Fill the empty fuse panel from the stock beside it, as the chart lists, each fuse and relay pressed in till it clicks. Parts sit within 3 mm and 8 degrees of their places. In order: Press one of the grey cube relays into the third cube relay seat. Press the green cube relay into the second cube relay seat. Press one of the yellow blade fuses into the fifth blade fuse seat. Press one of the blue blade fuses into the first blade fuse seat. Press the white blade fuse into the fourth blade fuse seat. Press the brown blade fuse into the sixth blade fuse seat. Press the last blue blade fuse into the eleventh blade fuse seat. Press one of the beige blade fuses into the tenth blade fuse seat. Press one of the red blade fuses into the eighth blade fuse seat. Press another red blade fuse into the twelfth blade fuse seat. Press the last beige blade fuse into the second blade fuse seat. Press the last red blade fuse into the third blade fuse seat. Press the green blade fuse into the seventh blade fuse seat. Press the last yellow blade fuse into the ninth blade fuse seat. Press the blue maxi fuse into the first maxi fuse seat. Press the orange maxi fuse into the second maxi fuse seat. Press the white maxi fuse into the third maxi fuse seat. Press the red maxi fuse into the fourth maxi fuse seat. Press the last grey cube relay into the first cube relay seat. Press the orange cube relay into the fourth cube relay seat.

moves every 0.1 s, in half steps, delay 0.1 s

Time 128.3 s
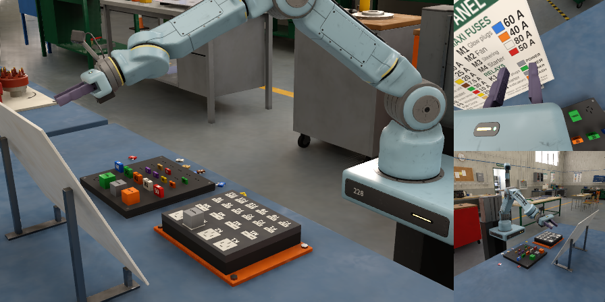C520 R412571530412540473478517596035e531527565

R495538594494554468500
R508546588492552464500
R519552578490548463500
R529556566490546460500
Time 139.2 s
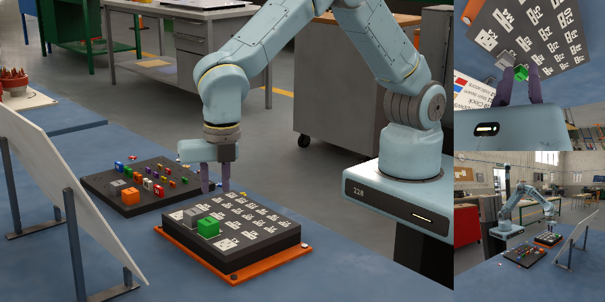C520 R496606498499600497600501505026e554516540

R517508563499560502500
R517510563497562501500
R517512563497560501500
R517516563498560499500
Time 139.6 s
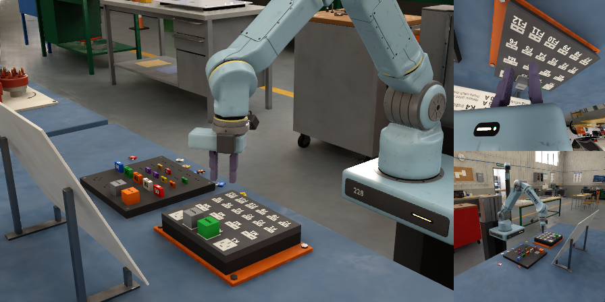C520 R500609512497600497591501459026e559510544

R518518561498560499500
R516520565497560501500
R517522563499560502500
R517526563499560502500e510494499
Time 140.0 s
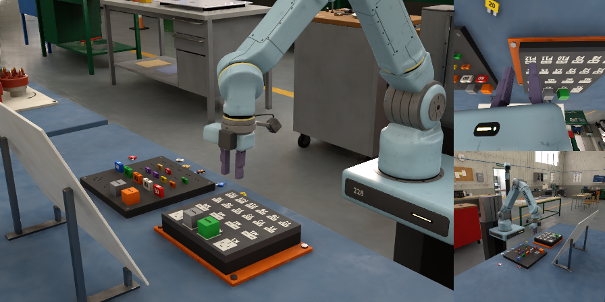C520 R502613524495600497568501426026e562508547

R516532560497558501500e505500496
R516536557497554501500e498504499
R513538546500544500500e488506500
R510538537500536500500e483510496
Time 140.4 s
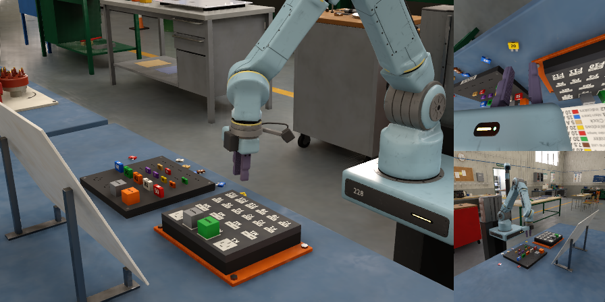C520 R506620536494600497533500406026e561508547

R505532522500520500500
R502524511500510500500
R502514504
R502508501
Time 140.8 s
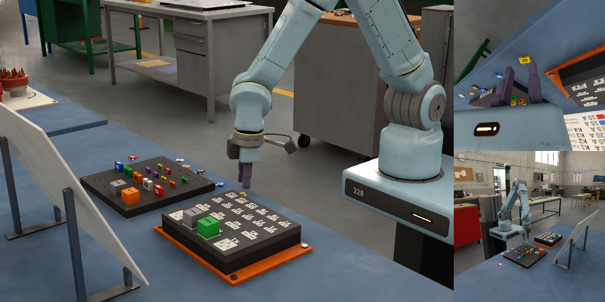C520 R506626539494600498523499403026e559510546

R500502500
hold
hold
R499502497499504502500
R499506494499506502500
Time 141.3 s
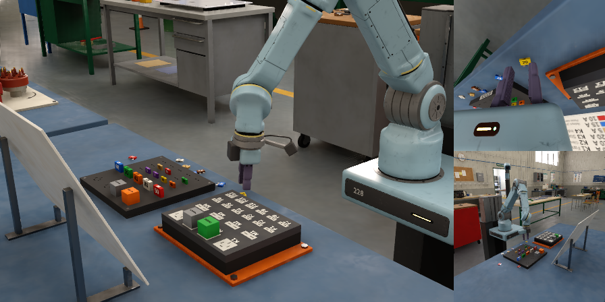C520 R506626539493600498522499402026e558510546

R500510496
R499512497
R500516500
R500520500
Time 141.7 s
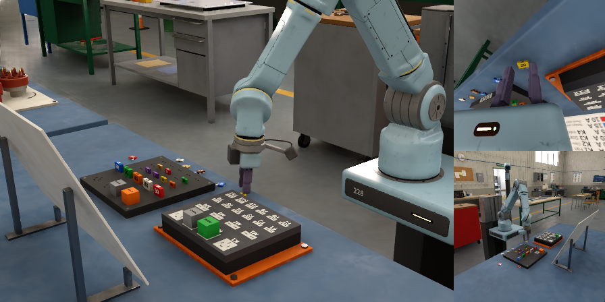C520 R506630538493600498521499402026e557512545

R499518502
R499510502
hold
R502502501
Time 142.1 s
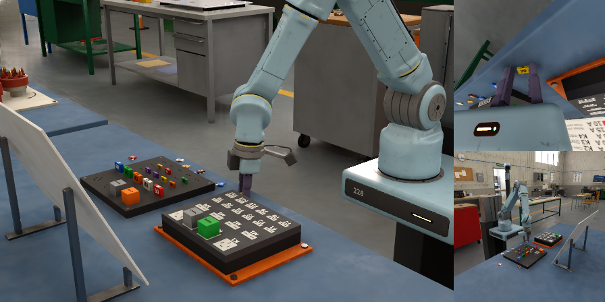C520 R506631539493600498521499402026e555513545

hold
hold
R500502500498502499474
hold
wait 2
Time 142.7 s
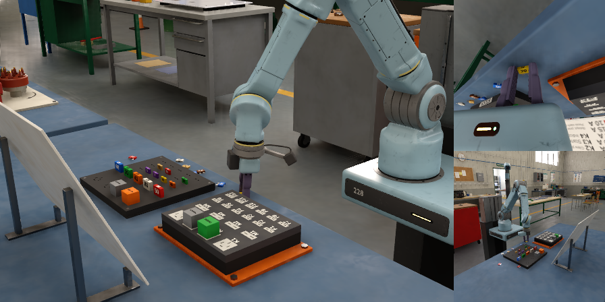C520 R506631539493600497520499402018e555513545

hold
R500502500500500500500
R500498500
R500490500
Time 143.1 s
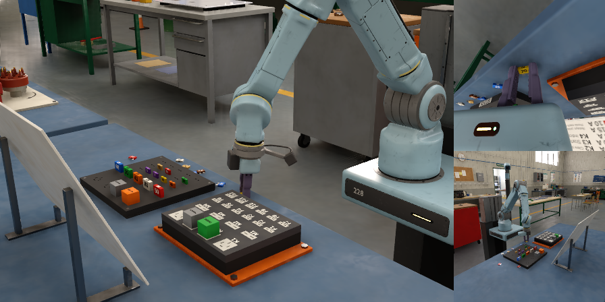C520 R506631539493600497520499402018e555513545

R499476497497504498500
R497462493489512495500
R494456487478524490500
R492458483467534484500
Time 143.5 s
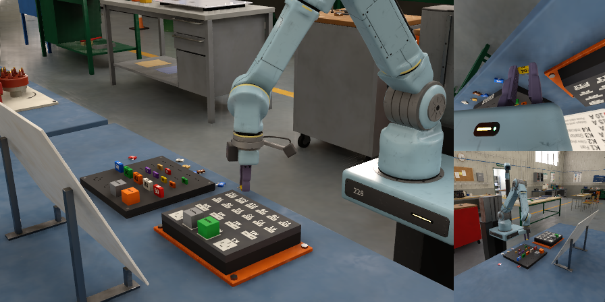C520 R505623537498599486506486401018e557509550

R491462477461540482500
R489470476459542483500
R492474476457544482500
R492478476458544480500
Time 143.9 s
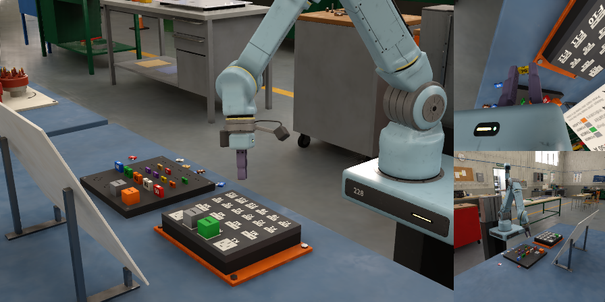C520 R504617532502592461477462410018e554507560

R492478476460544481500
R491482477459542483500e486504526
R491484477459542483500
R490486475460544481500
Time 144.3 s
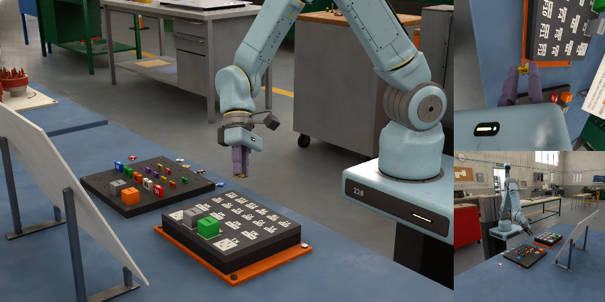C520 R502612527497576435445444438018e551508567

R492486476460542481500
R492488476459542483500
R491488477459544483500
R492490476460544481500
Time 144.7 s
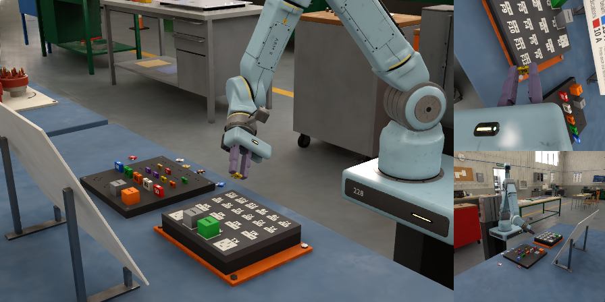C520 R499609521479552417420442484018e548510570

R492492476460544481500
R492494476460542484500
R492494476459542483500
R492494476460542481500
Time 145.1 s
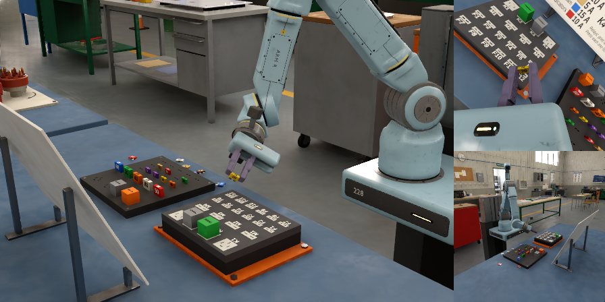C520 R497607516458530415414456527018e543514568

R490496475460544481500
R492500476460542484500
R492504476460542484500
R492506476463540484500
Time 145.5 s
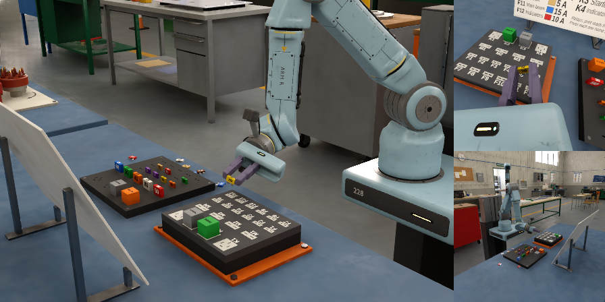C520 R495607511437515423422477559018e538520562

R494510480468536487500
R494516484473528490500
R496520488479520492500
R498520492487514494500
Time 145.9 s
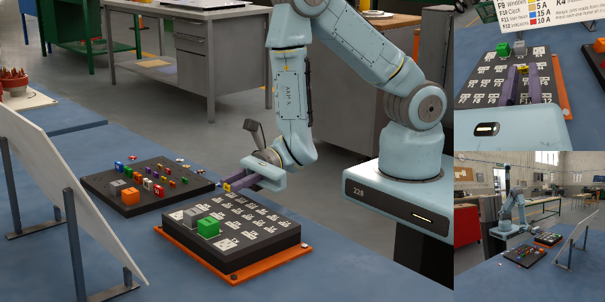C520 R494610508423507436436498577018e534527554

R500516496
R498510499498502499500
hold
R500500500
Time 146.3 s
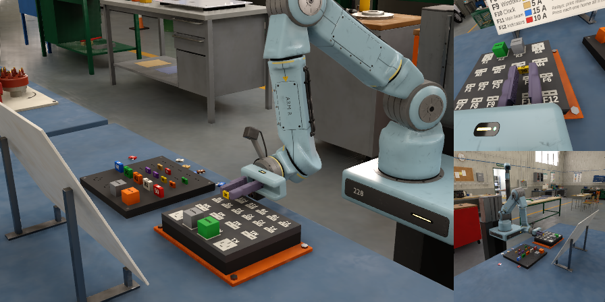C520 R494613507421507439439501579018e533529552

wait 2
R499502502499502502500
R497506501501502503500
R497510501
R500510500
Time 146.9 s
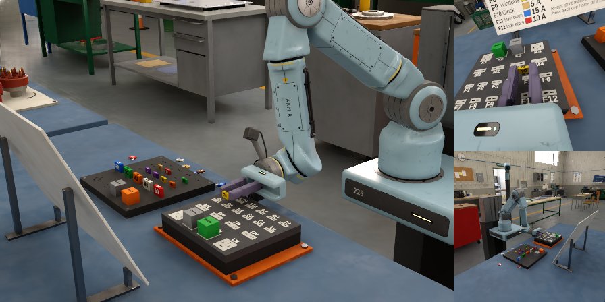C520 R494614507421506440439500580018e532531551

R500508500
R498508499
R500510500
R501512498
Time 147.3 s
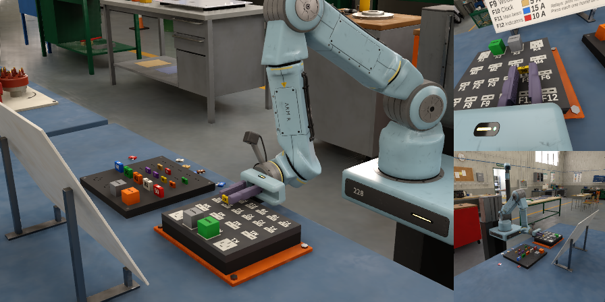C520 R494615507421506440439500580018e531532551

hold
R500508500
hold
hold
R500510500
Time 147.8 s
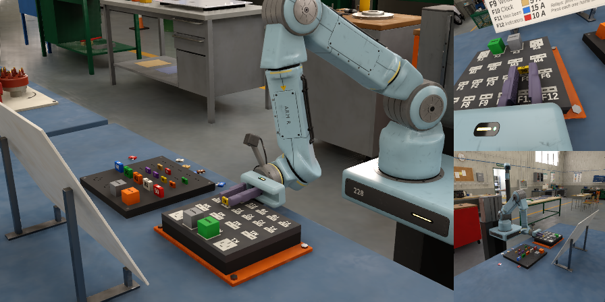C520 R494616507420505440439500580018e530533550

R500512500
R500514500
R500516500
hold
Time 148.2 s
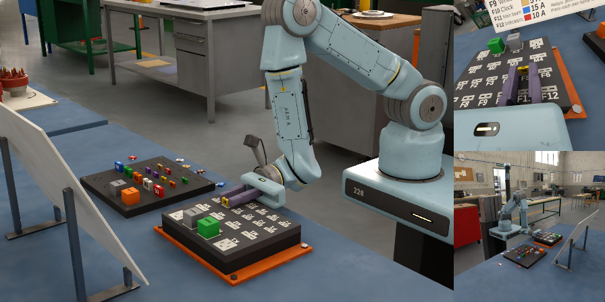C520 R494617507420505440440500580018e530535550

R500508500
R500504500
R500500500
R500498500
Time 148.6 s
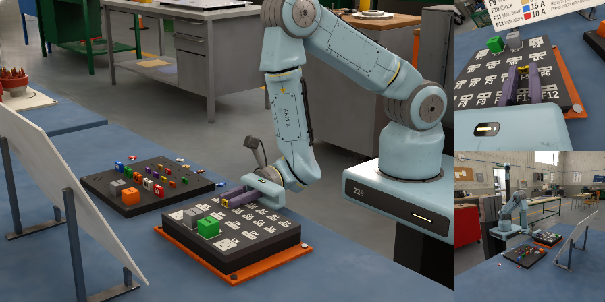C520 R494617507420505440440500580018e530534550

hold
hold
R500498500500500500510
R500498500500500500508
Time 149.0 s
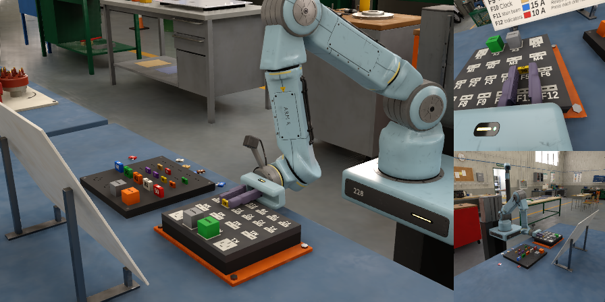C520 R493617507420506440440500580019e530533550

hold
hold
R500494500
R500482500
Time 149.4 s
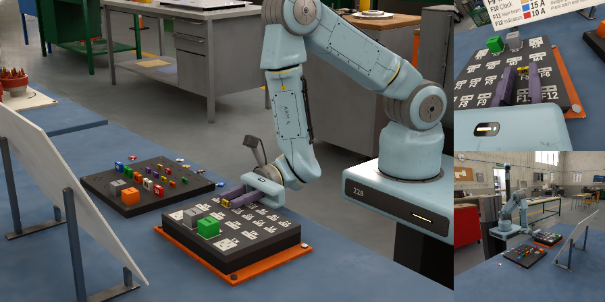C520 R493617507420506440440500580026e531533550

R500470504504496500500
R500464512511490502500
R499466521522480502500
R500474531534470503500
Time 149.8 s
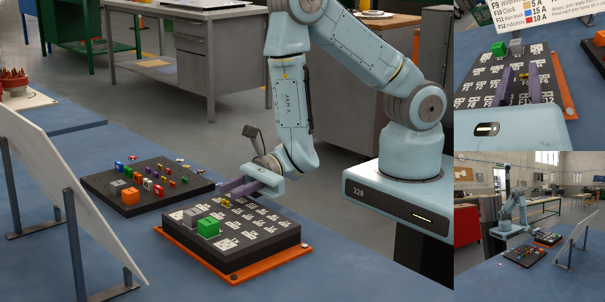C520 R494610509424509436435495576026e536524556

R500482540543464504500
R499490542544462505500
R498496541544462505500
R498498541546462503500e532466542
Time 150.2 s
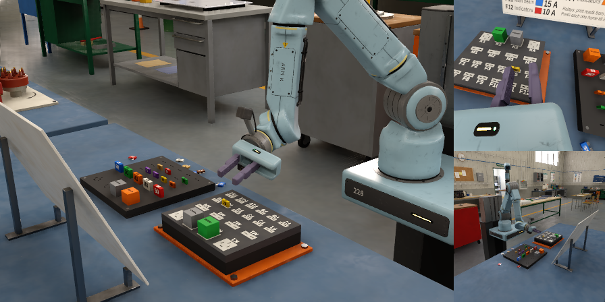C520 R493607518445532423417468546026e544513567

R499502539546462503500e528472537
R499504542544462505500
R499506539544462505500
R497504538543464504500
